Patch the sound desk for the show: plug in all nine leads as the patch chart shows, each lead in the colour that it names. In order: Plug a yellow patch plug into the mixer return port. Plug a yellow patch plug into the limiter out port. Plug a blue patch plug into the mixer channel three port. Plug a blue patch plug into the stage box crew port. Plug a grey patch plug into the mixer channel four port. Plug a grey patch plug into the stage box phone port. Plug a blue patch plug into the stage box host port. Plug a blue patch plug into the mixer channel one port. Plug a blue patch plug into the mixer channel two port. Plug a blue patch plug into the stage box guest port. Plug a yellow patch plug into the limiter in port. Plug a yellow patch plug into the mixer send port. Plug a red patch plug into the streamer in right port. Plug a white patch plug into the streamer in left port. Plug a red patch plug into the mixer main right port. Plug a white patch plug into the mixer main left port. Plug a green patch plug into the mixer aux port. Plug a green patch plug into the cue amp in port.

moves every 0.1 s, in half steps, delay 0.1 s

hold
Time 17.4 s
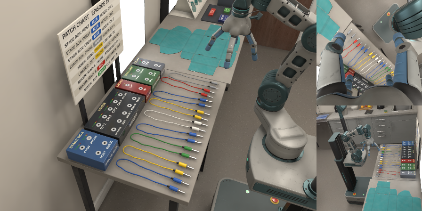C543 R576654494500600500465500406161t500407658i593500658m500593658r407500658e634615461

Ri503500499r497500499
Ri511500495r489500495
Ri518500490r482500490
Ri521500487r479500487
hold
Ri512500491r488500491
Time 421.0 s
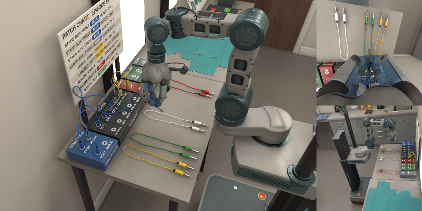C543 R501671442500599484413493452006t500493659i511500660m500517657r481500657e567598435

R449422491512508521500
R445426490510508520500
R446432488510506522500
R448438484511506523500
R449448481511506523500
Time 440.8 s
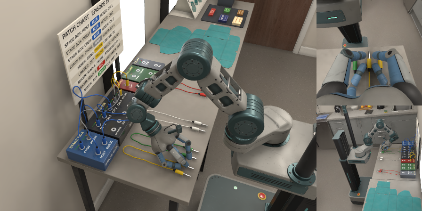C543 R527718408565571472426550455031t500475658i525500658m500525657r475500657e529617425

R500506500
R500506500
R500506500
hold
R500500500r499500501
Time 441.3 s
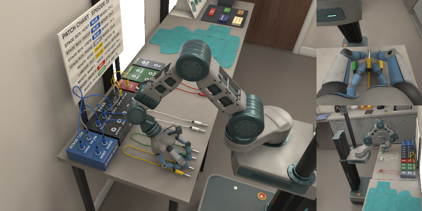C543 R527720408565571473426550454030t500475658i525500658m500524657r476500657e528618424

R500498500
Rm500502501
Rm500501501
Rr499500501
hold
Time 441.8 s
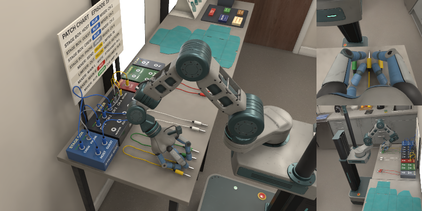C543 R527719408565571473426550454031t500475658i525500658m500525658r475500657e529618424

Rm500501500
hold
Rr498500500
R500502500
R500504500t500505500i495500500m500495500r505500500
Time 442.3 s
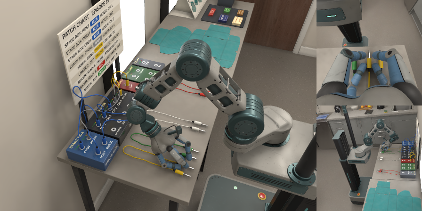C543 R527719408565571473426550454031t500475658i525500658m500525657r475500658e529618424

R500504500
R500504500t500505500i495500500m500496500
Rt500505500i495500500m500501500r499500500
R502502501t500505500i495500500m500501500r499500500
Rt500505500i495500500
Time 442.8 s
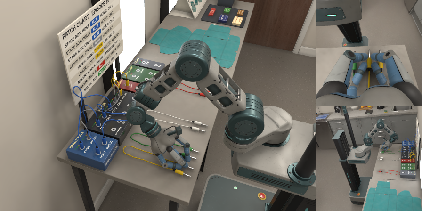C543 R527720408565571473426550454020t500482658i518500658m500521657r479500657e528618425

Rt500505500i495500500
Rt500505500i495500500
Rt500506500i495500500
Rt500506500i494500500
Rt500505499i494500499
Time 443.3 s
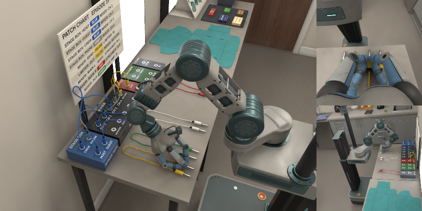C543 R527720408565571473426550454013t500490658i512500658m500521657r479500657e528618425

Rt500503498i496500498m500499500r502500500
Rt500506497i492500495m500494498r506500498
Rt500509495i488500493m500490496r511500496
Rt500509495i486500492m500489495r512500495
R500500500t500509495r511500495
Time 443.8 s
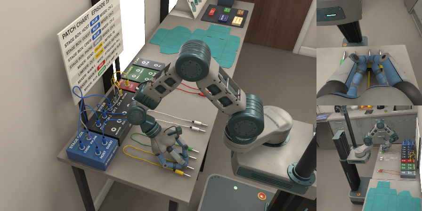C543 R527720408565571473426550454009t500492658i511500658m500520657r482500657e528618425

hold
Rr510500495
hold
hold
hold
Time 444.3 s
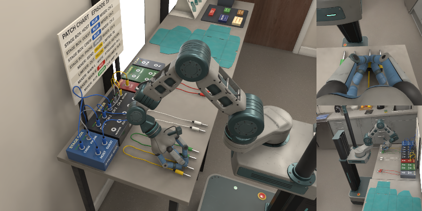C543 R527720408565571473426550454009t500492658i511500658m500520657r482500657e528618425

hold
R500496500
R499490502
R499482502
R497476501
R497470501500502504500
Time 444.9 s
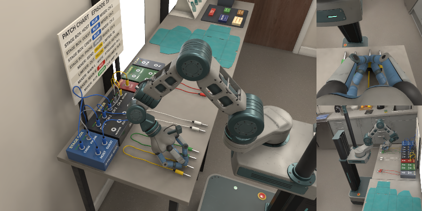C543 R527718409565571473426550454009t500492658i511500658m500520657r482500657e529617425

R496468503500502509500
R493462506501502516500
R489458508502502523500
R488454512502502528500
R485450517502502528500
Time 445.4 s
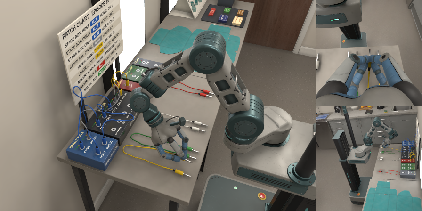C543 R525709410555579472420541456009t500492658i511500658m500520657r482500657e540609423

R482448520503504526500
R479446521505504527500
R481444522504502529500
R480444524502502528500
R480446524503502526500
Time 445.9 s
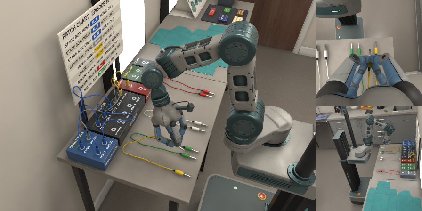C543 R519695415531591474411519460009t500492658i511500658m500520657r482500657e559600420

R480448524505502527500
R483448523508502526500
R485448526511500523500
R487444532514500522500
R490438535516500523500
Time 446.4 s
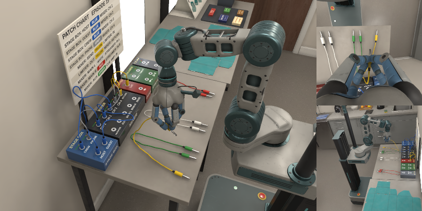C543 R514680422508598480408499461009t500492658i511500658m500520657r483500657e573598415

R494436541518500524500e548504469
R495438544518500524500
R496440547518500522500
R497442554517500521500
R498448556517500521500
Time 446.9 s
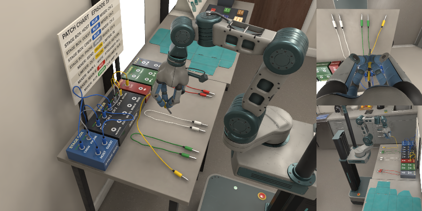C543 R511662435484599497410484460009t500492658i511500658m500520657r483500657e587599408

R495454557518502522500
R494462559518502522500
R496472560518500522500
R493484561515500520500
R492494560512500517500
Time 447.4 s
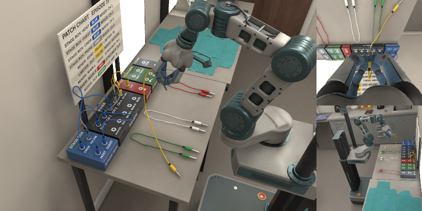C543 R509652450466593511414473457009t500492658i511500658m500520657r483500656e591602404

R489498566508500515500
R488500567505502513500
R487502569504502511500
R487502571504500511500
R485502575505500513500
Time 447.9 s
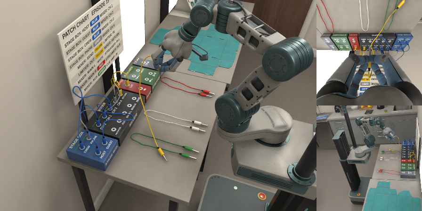C543 R506651467454587518417465455009t500492658i511500658m500520657r483500656e585603406

R483502578505500513500e463488536
R483502578506500511500
R486504577504500511500
R489504566504500511500
R492502545503500508500
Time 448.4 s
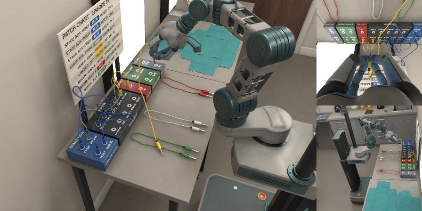C543 R501652488445581521422459454009t500492658i511500658m500520657r483500656e576600418

R495500520
hold
hold
hold
hold
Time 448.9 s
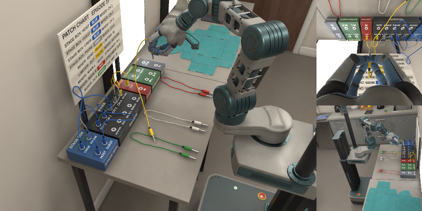C543 R500652495442579522423457453009t500492658i511500658m500520657r483500656e575599422

hold
hold
hold
hold
R501498516
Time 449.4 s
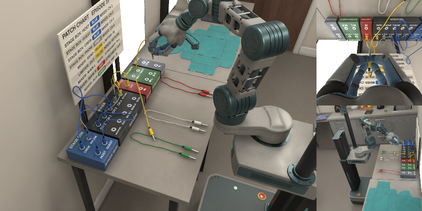C543 R500652494442579522423457453009t500492658i511500658m500520657r483500656e575599422

R503496532501500503500
R504498544502500505500
R504498548502500505500
R500498542502500505500
R495502531502500505500
